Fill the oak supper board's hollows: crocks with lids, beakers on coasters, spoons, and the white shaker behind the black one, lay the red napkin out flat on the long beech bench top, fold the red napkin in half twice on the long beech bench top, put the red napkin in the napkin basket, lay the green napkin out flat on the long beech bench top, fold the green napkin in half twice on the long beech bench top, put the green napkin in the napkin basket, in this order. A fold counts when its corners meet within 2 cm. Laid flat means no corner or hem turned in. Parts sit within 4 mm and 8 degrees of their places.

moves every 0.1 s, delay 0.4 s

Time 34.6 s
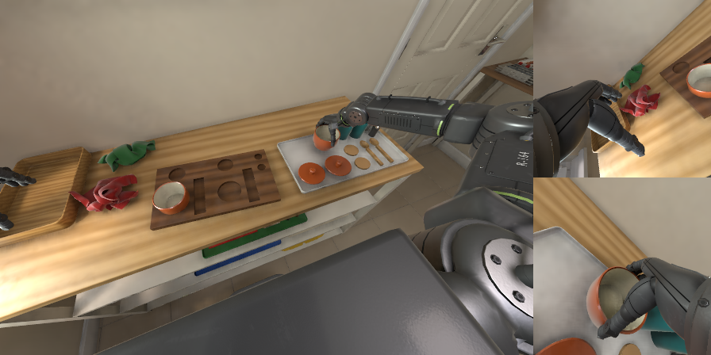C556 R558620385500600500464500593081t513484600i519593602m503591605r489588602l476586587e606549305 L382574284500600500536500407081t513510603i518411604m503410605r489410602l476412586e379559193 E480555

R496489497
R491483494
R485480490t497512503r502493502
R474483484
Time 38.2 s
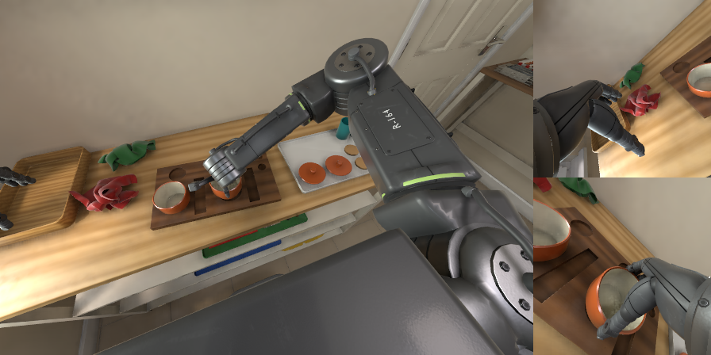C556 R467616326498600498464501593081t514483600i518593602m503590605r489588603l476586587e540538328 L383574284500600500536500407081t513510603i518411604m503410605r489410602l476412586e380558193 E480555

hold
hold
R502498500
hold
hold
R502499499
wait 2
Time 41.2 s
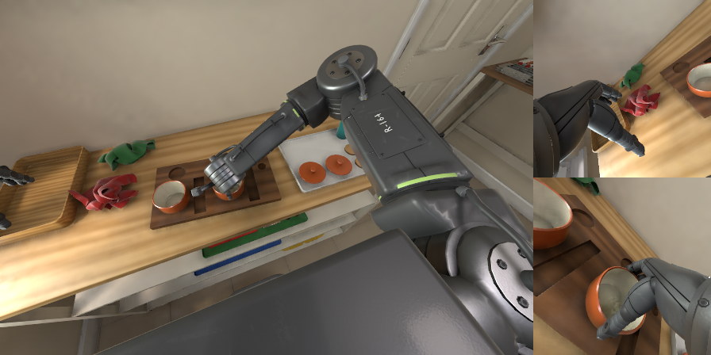C556 R468621327502600500463501593081t514483600i518591603m504590605r490588603l476586587e538540328 L383574284500600500536500407081t513510603i518411604m503410605r489410602l476412586e379557193 E480555

Rt499502501i500497501m500498500r500499500
Rt500499500i500501500m500501500r500501500l500501500
Rt499499499i500501499m500501499r500501499l500502499
Rt499499499i499500499m500502499r500502499l500502498
Rt499499498i499501499m500502498r500502499l500502498
Rt497496497i499505497m500507495r500508496l500508495
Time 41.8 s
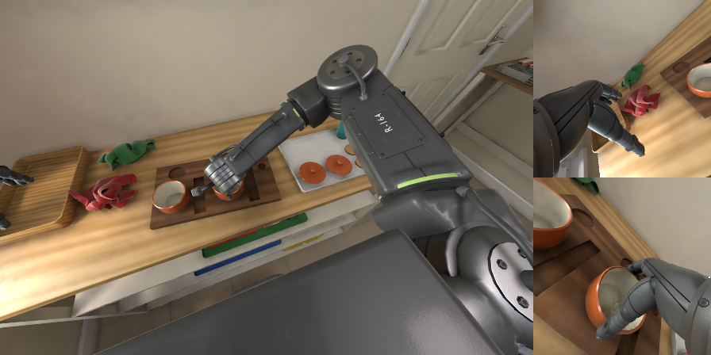C556 R468621326502600500463501593081t515482600i519593602m504591605r489589603l476586587e538541328 L383573284500600500536500407081t513510603i518411604m503410605r489410602l476412586e379557193 E480555

Rt497497498i499506497r500508495
Rt499498498i500506496m500507496r500509494l499510493
Rt500494495i500509493m500509494r500508494l499510491
R501500499t501492493i500510492m500511492r500509493l498510490
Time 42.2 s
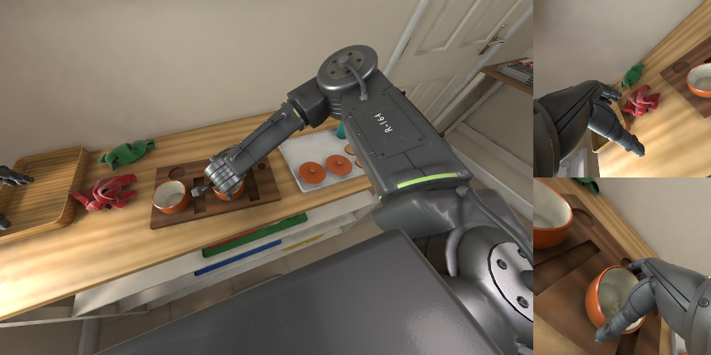C556 R468621327502600500463501593081t514479598i518595600m504594603r489591602l477587586e539541328 L383573284500600500536500407081t513510603i518411604m503410605r489410602l476412586e379557193 E480555

Rr500508494
Rr500507495l499505494
Rt500499498
hold
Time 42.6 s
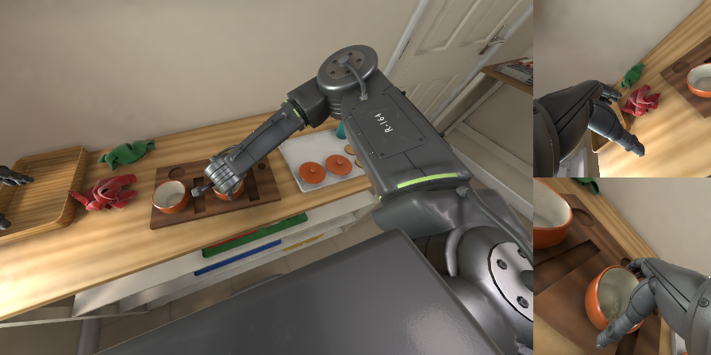C556 R468621327502600500463501593081t512473594i518605594m504604596r489603594l476599577e538541328 L383573284500600500536500407081t513510603i518411604m503410605r489410602l476412586e379557193 E480555

hold
R500491499
R501482500
R506469501e506469496
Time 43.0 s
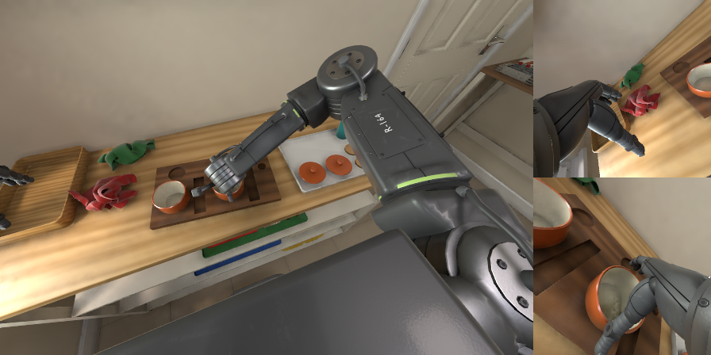C556 R468621326502600500463501593081t513469589i518610590m504610591r489611588l474606569e538541328 L383573284500600500536500407081t513510603i518411604m503410605r489410602l476412586e379557193 E480555

R515462502e514460494
R532467506e531463495
R547478510e548476496
R559490513e562493498
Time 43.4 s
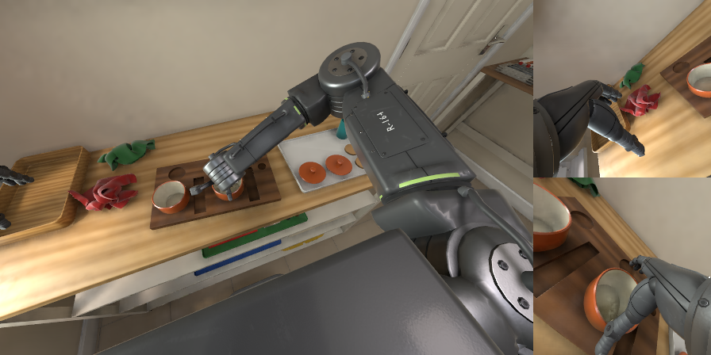C556 R468617327502600500463501593081t513469589i518610590m504610591r489611588l474606569e539538328 L383573284500600500536500407081t513510603i518411604m503410605r489410602l476412586e379557193 E480555

R564499515e569503495
R566502516e572506490
R566504515500500501500e576513484
R566503515e581522478
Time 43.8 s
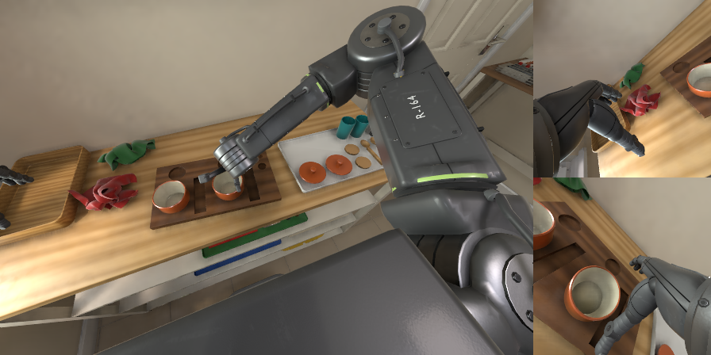C556 R480609330502600500463500593081t513469589i518610590m504610591r489611588l474606569e552528327 L383573284500600500536500407081t513510603i518411604m503410605r489410602l476412586e380557194 E480555

R565503515e582530471
R566503516e581536462
R567503517e574533455
R567503517e568528449
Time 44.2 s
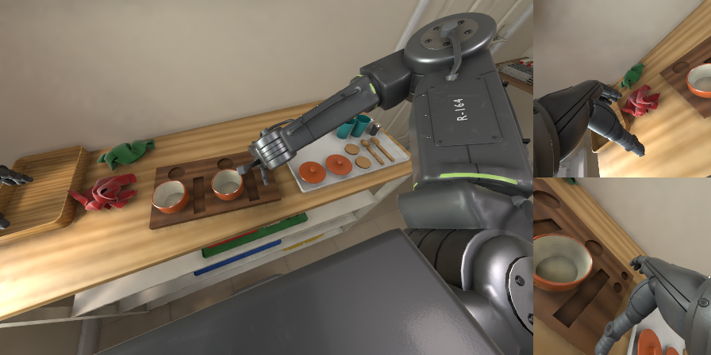C556 R500609335501600500463500593081t513469589i518610590m504610591r489611588l474606569e576532324 L383573284500600500536500407081t513510603i518411604m503410605r489410602l476412586e379557193 E480555

R567504517500500500500e559525446
R563508516
R557511515
R547513513
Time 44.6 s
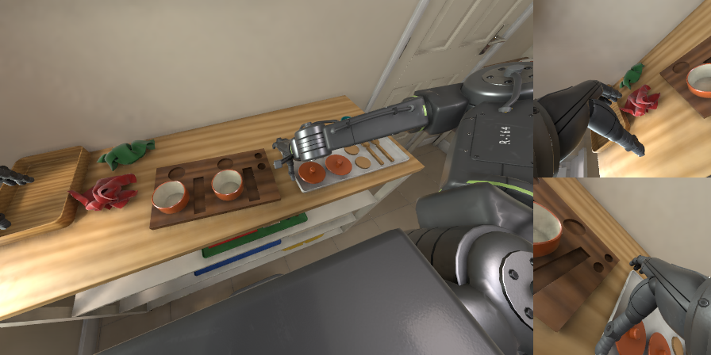C556 R520611341501600500463500593081t513469589i518610590m504610591r489611588l474606569e600542311 L382574284500600500536500407081t513510603i518411604m503410605r489410602l476412586e379558193 E480555

R535512510
R522508506
hold
hold
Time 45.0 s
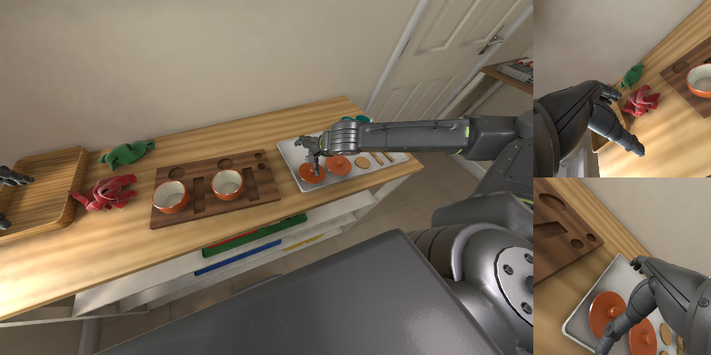C556 R538614347500600500463500593081t513469589i518610590m504610591r489611588l474606569e613548297 L382573284500600500536500407081t513510603i518411604m503410605r489410602l476412586e379558194 E480555

hold
R500500499
hold
hold
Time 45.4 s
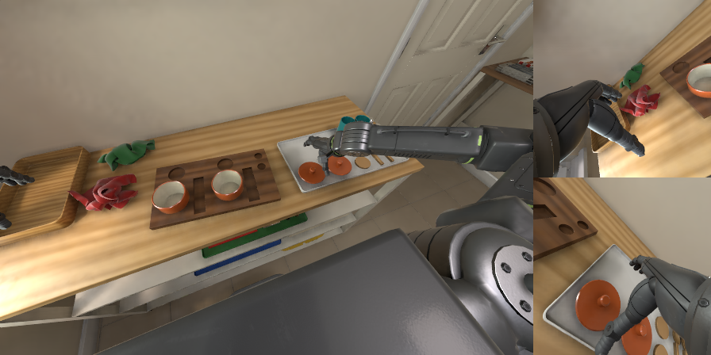C556 R543616348500600500463500593081t513469589i518610590m504610591r489611588l474606569e616549293 L382574285500600500536500407081t513510603i518411604m503410605r489410602l476412586e379558194 E480555

Rt500502502i500497503m500499501r500499500
Rt501507507i501491508m500494505r500480508l501494507
Rt500514512i502487511m501487510r500443502l503464519
Rt501516512i502480512m502487510r501432480l507436506
Rt502513507i501487507m501485509r503449460l507438475
Rt499508503i500492503r501479467l504466464
Rl501492476
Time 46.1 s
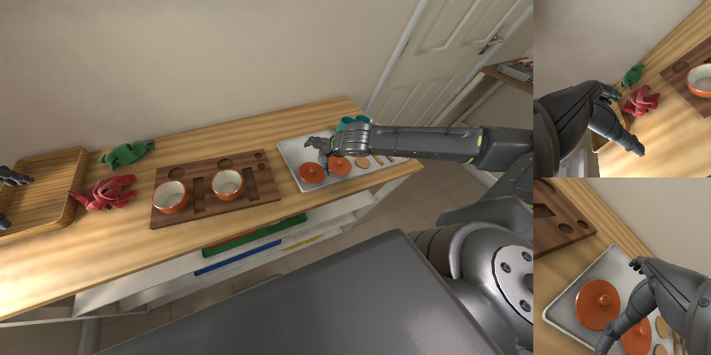C556 R543616348501600500463500593081t513473593i519605595m504607594r489598594l475601574e616549293 L382574284500600500536500407081t513510603i518411604m503410605r489410602l476412586e379558194 E480555

Rr501499496l501499494
Rr501500498l500500498
hold
Rr500500499l500500498
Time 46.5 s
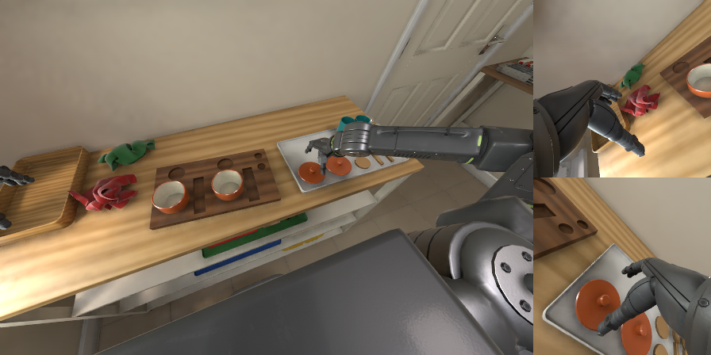C556 R543616348501600500463500593081t514489603i520589604m505591605r491534558l482533556e616549293 L382574284500600500536500407081t513510603i518411604m503410605r489410602l476412586e379558194 E480555

Rl501500498
hold
hold
hold
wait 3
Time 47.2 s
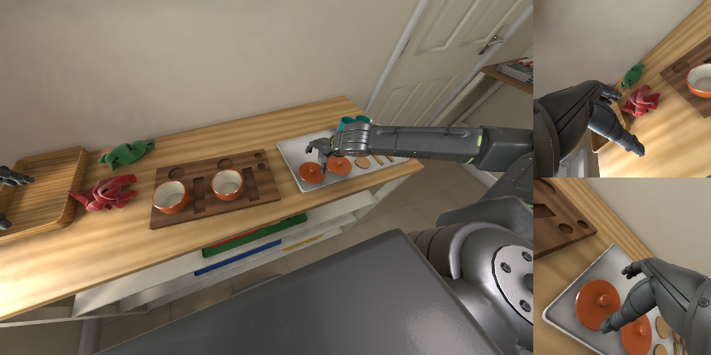C556 R543616348501600500463500593081t512489603i520589604m505590605r492534555l482533550e616549293 L382574284500600500536500407081t513510603i518411604m503410605r489410602l476412586e379558194 E480555

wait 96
R501504499t500506502i500495502m500497500
R501509499t500509502i500492502m500492500
R501516499500501501500t500513501i500487501m500488500
R500521500t500513500i500488500m500488500
R500525500t500510500i500491500m500488500
R500526500t500510500i500490500m500488500
R501523500i500496500m500495500
R501518499i500497500m500495500
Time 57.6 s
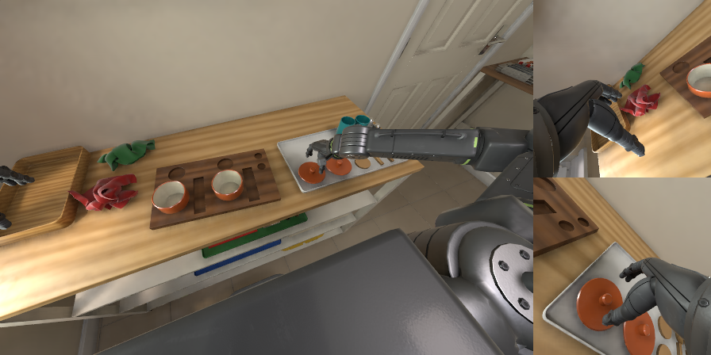C556 R543620348500600500464500593061t512503605i520575606m505578605r492534555l482533550e615550294 L382574285500600500536500407081t513510603i518411604m503410605r489410602l476412586e379558194 E480555

R501511499t500503500i500499500m500498500
Rt501510499i500494499m500495499r500500498l500500498
Rt500502500i500498500m500499500r500499500l500499500
Rt500498500r500500501
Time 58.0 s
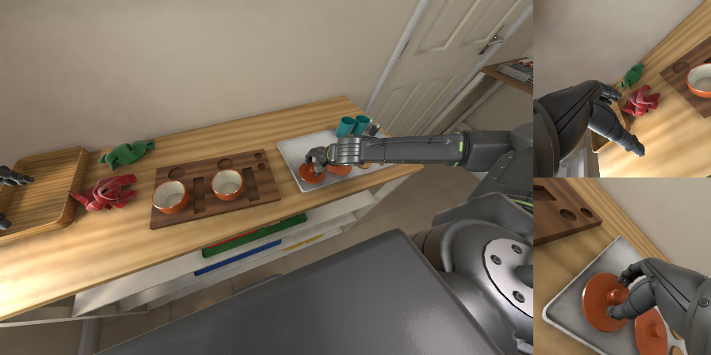C556 R543628349500600500464500593043t512512605i520568606m505568605r492534555l482533550e613551297 L382574284500600500536500407081t513510603i518411604m503410605r489410602l476412586e379558193 E480555

Rt500495500r500500501l500500501
Rt500495500i500501500
Rt500502500i500497500m501497500
Rt500505500i500495500m501495500
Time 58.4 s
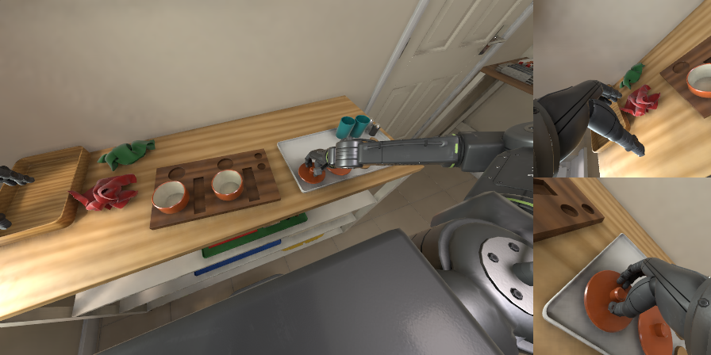C556 R543629349500600500464500593036t513516604i520564605m505565605r492533555l482532550e613551298 L382574284500600500536500407081t513510603i518411604m503410605r489410602l476412586e379558194 E480555

Ri500495500m500495500
Rt500505500i500494500m500495500
Rt500504500i500494500m500495500
Rt500504500i500494500m500495500
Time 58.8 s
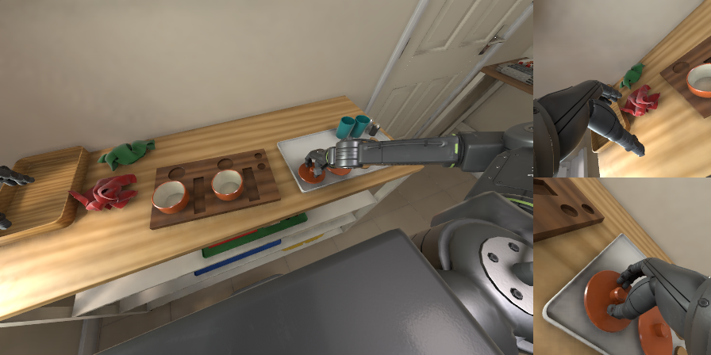C556 R543629349500600500464500593035t513515605i520563606m506562605r492534555l482533550e613551298 L382574285500600500536500407081t513510603i518411604m503410605r489410602l476412586e379558194 E480555

Rt500504500i500493500m500495500
Rt500505500i500493500m500495500
Rt499500500i500493499m500495500
Rt500499500i500492499m500495500
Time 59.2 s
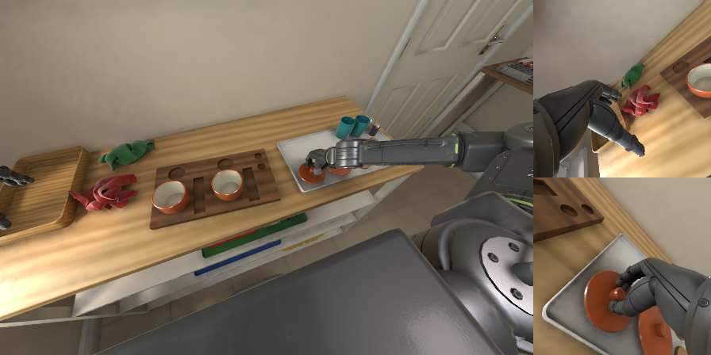C556 R543629349500600500464500593024t513520605i520557606m505556605r492534555l482533550e613551298 L382574284500600500536500407081t513510603i518411604m503410605r489410602l476412586e379558194 E480555

Rt500506499i499496499m500498499
Rt501517496i499494498m499495498r500500498l500500498
Rt503526491i498491496m499492495
Rt503527490i498489495m499490495r500500497l501500498
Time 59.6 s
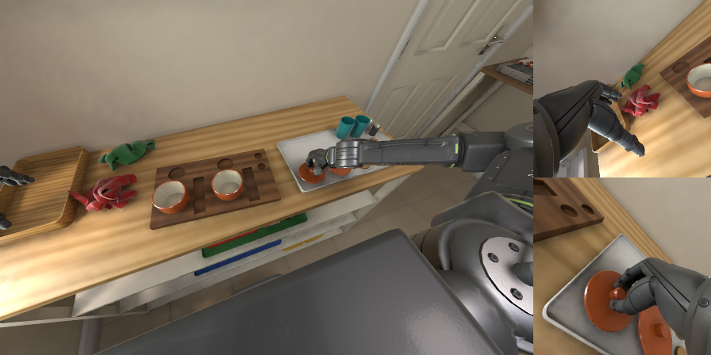C556 R543629349500600500464500593018t513520605i520550606m505551606r492534555l482533550e613551298 L382574285500600500536500407081t513510603i518411604m503410605r489410602l476412586e379558194 E480555

R500496500i497487495m500489494l501500498
R500490500m500489495r500500498
R497482499r500500498l500500498
R492475497r500500498l500500498
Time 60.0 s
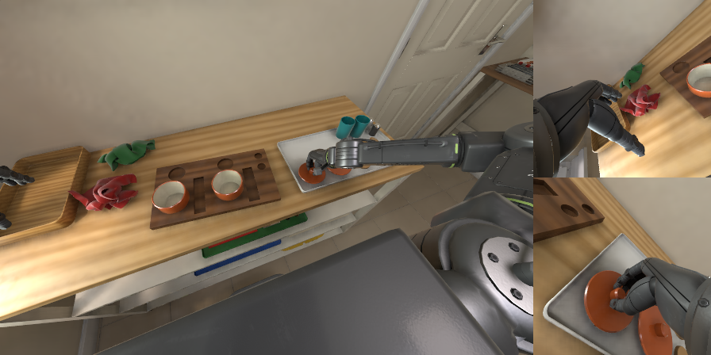C556 R543629349500600500464500593014t513524604i521550605m505551605r492534553l482533548e613551298 L382574285500600500536500407081t513510603i518411604m503410605r489410602l476412586e379558194 E480555

R481471493t502521493i498488496m500490496r500500498
R470469489t502523492m500489495r500500498l500500498
R460468487t502524491i498487495m499488494r500501498
R455468485i497487495l500501498
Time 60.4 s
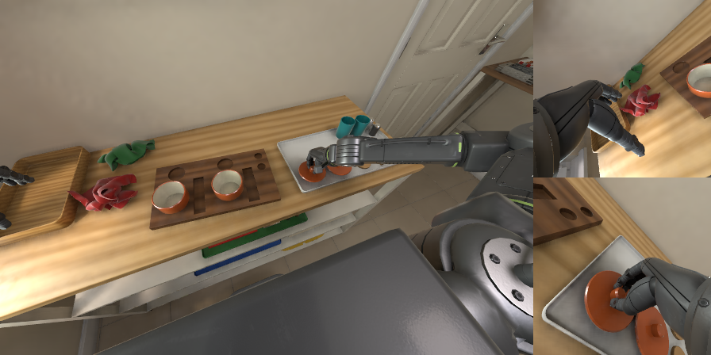C556 R542625348500600500464500593014t513524604i520550606m505551605r492533551l482533546e614551296 L382573284500600500536500407081t513510603i518411604m503410605r489410602l476412586e379558193 E480555

R452468485
R451469484
R450473484500499500500t503524491r499501499l500501500
R448477484500498500500e457485537
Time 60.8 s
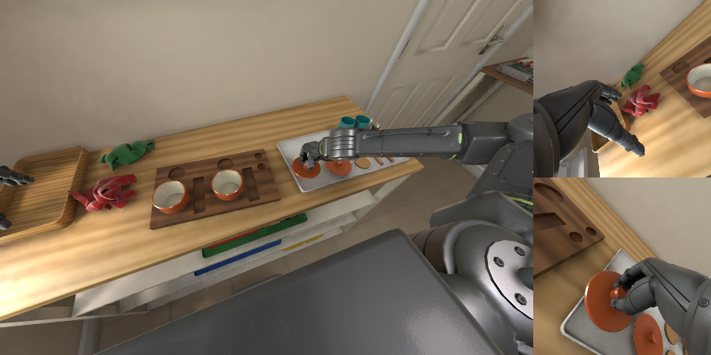C556 R532616345500600500464500593014t512524604i521550606m504551605r492534548l482533544e610549302 L382574284500600500536500407081t513510603i518411604m503410605r489410602l476412586e379557194 E480555

R446483485500497500500e452486537
R445488486500495500500e448488534
R444493486500494501500e446492531
R444496487500494501500e445493528
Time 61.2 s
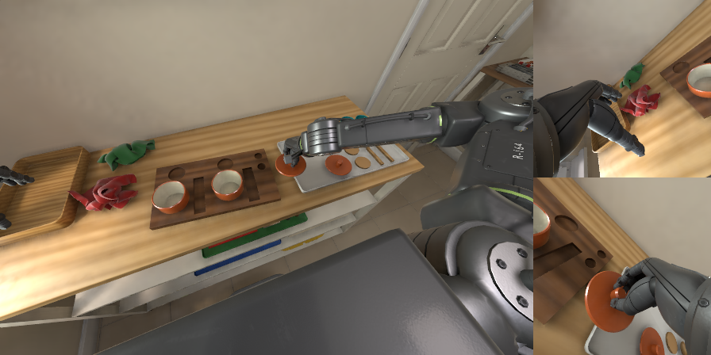C556 R516607340500600500463500593014t512524604i520550606m504551605r491535548l482535543e599545312 L382574284500600500536500407081t513510603i518411604m503410605r489410602l476412586e379558193 E480555

R443496486500494501500e440487524
R443498486500494500500e438484521
R443499486501494500500e435480515
R443499486501494500500e435482511
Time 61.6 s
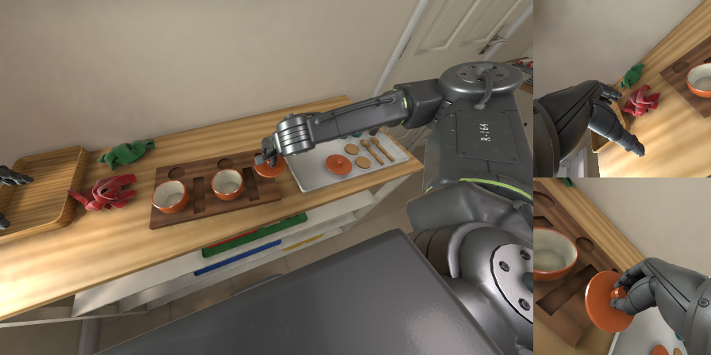C556 R499604336500600500458500591014t512524604i520550606m504551605r491535547l482535543e583542322 L383573284500600500536500407081t513510603i518411604m503410605r489410602l476412586e379557193 E480555

R443500486501494501500e438488507
R443499486500495501500e441495504
R444499487500494501500e443500501
R444498487500494501500e446503498
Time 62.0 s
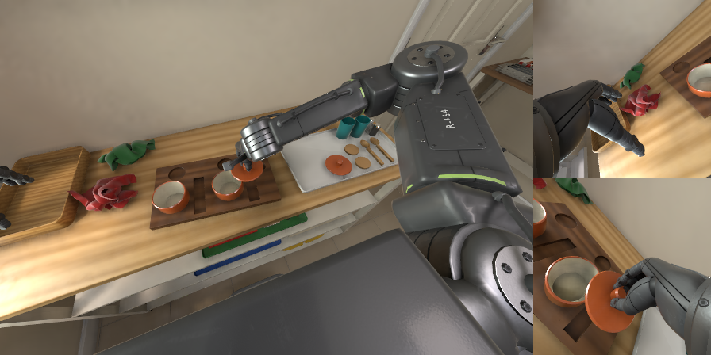C556 R481604332501600500453500588014t512524604i520550606m504551605r491535547l482535543e563536328 L383573284500600500536500407081t513510603i518411604m503410605r489410602l476412586e379557193 E480555

R445498486500494501500e448504496
R445498485500494501500e449505493
R445498485500494501500e450506491
R445500484500495501500e449508488
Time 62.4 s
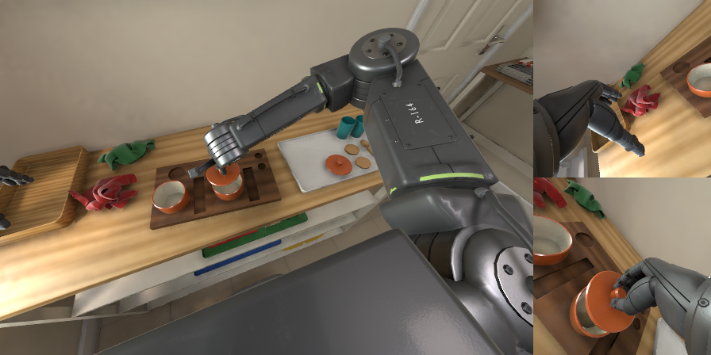C556 R463604327501600500447500585013t512524604i520550606m504551605r491535547l482535543e544535328 L383573284500600500536500407081t513510603i518411604m503410605r489410602l476412586e379558193 E480555

R447504483500496501500
R449509483i497486494r500501499e453521485
R456512483e461528486
R464512485e467532487
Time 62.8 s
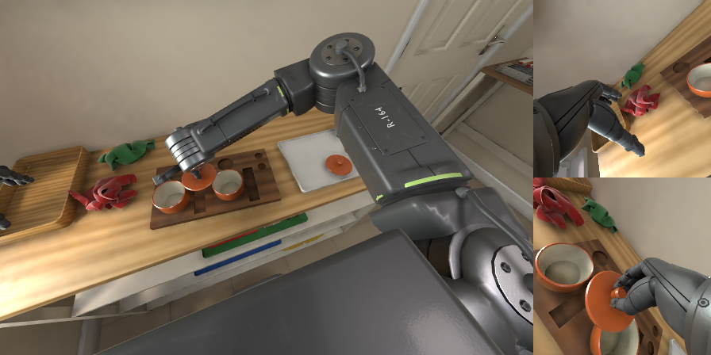C556 R446604322501600500442501582013t512524604i520550606m504551605r491535547l482535543e528536325 L383574284500600500536500407081t513510603i518411604m503410605r489410602l476412586e379558193 E480555

R474510488e476529490
R482508491e484524492
Re490516495
hold
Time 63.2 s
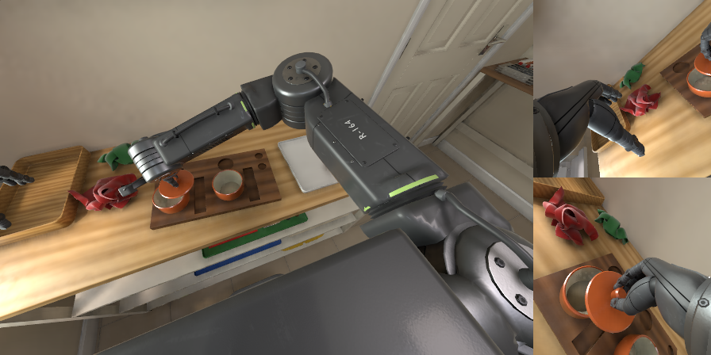C556 R431607317501600500441501580013t512524604i520549606m504551605r491536547l482535543e515543321 L383573284500600500536500407081t513510603i518411604m503410605r489410602l476412586e380557194 E480555

hold
hold
hold
R501500499
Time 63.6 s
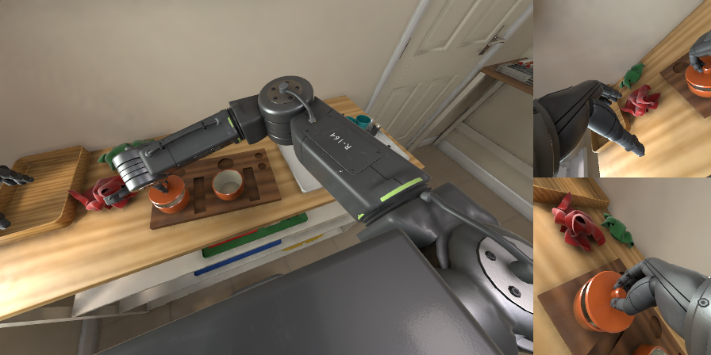C556 R426609315500600500441500581013t512524604i519549606m504551605r491536547l482535543e511548319 L383573284500600500536500407081t513510603i518411604m503410605r489410602l476412586e380557194 E480555

R501502498500500502500e500508500
R501503497e503513501
R502504497500500503500e503516501
R502504497t502524491m501488494e504516501
R502505498500500502500e503516500
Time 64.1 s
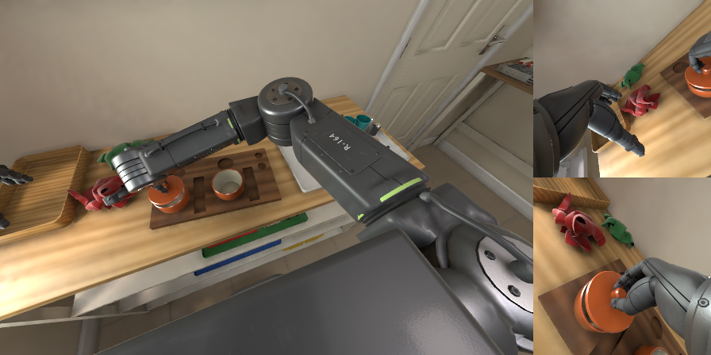C556 R426609315500600500441500581013t512524604i519549606m504551605r491536547l482535543e511549319 L383573284500600500536500407081t513510603i518411604m503410605r489410602l476412586e380557194 E480555

R502505498e503516500
R502505498e502515499
R502505499e501513499
R501504499
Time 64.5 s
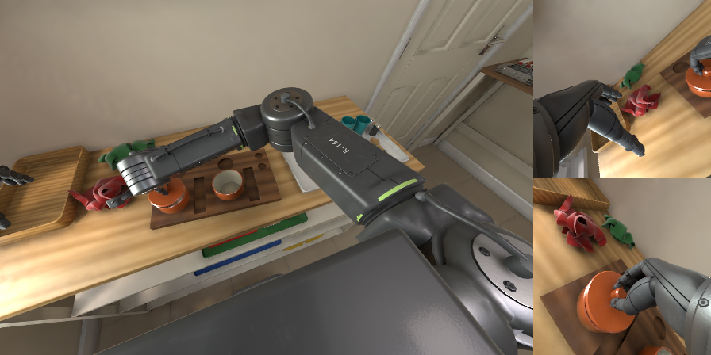C556 R426611314497600500441499581014t512524604i519549605m505551605r491536547l482535543e513554319 L383573284500600500536500407081t513510603i518411604m503410605r489410602l476412586e380557194 E480555

R501505500
R501499499
hold
hold
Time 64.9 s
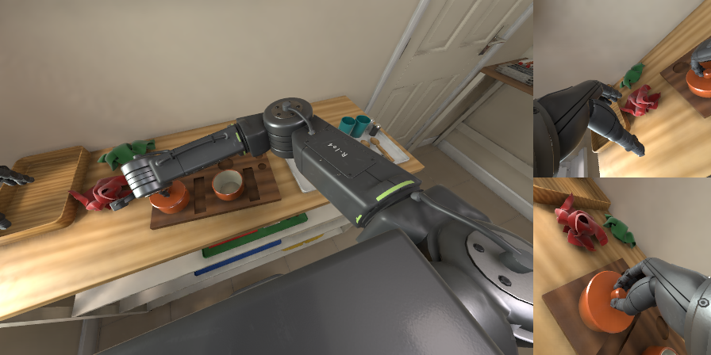C556 R426613314497600500441498581014t512524604i519549605m505551605r491536547l482535543e513558319 L383573284500600500536500407081t513510603i518411604m503410605r489410602l476412586e380557194 E480555

hold
hold
hold
hold
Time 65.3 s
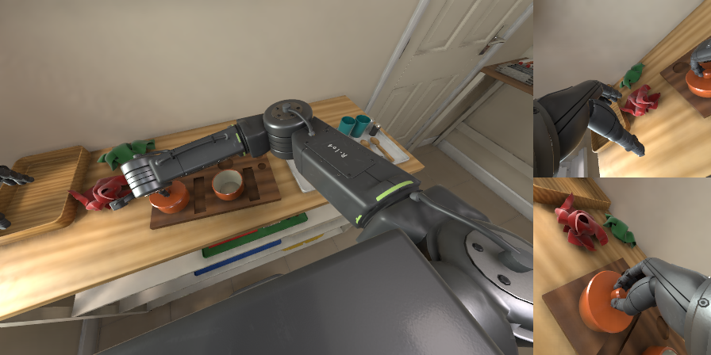C556 R425613314497600499441499581014t512524604i519549605m505551605r491536547l482535543e513559319 L383573284500600500536500407081t513510603i518411604m503410605r489410602l476412586e380557194 E480555

hold
R502500500500500499500
hold
R502500501
R502500501501500498500
hold
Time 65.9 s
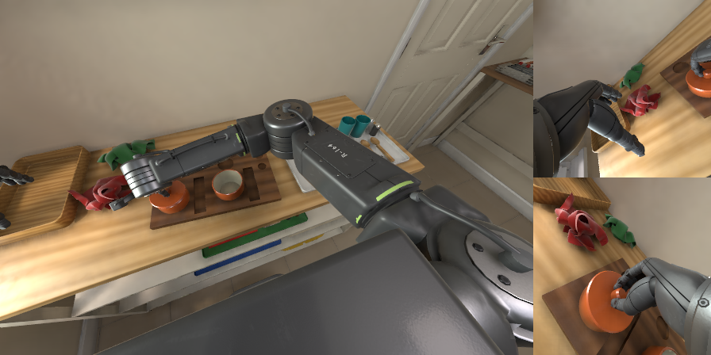C556 R426613314497600500441499581014t512524604i519549605m505551605r491536547l482535543e513559319 L383573284500600500536500407081t513510603i518411604m503410605r489410602l476412586e380557194 E480555

hold
R501499499
R501500499t503524491i498488495
R501501499
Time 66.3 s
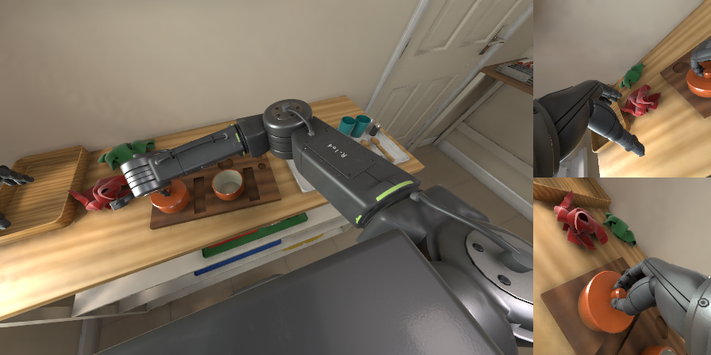C556 R426613314499600500441499581014t512524604i519549605m505551605r491536547l482535543e513558319 L383573284500600500536500407081t513510603i518411604m503410605r489410602l476412586e380557194 E480555

hold
R501501499
hold
hold
hold
